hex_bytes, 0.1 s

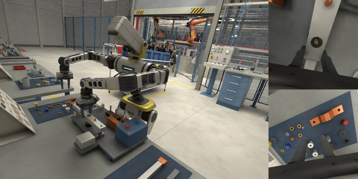R -507 441 1115, 0 100 0, 81 0 58, 36. L -252 496 819, -1 100 -2, -70 -2 -71, 40. Base. Camera 588, 3 34 94, 99 -10 0

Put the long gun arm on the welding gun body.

800800800800800800AD27FB7FA8028117F6800BB3800800800
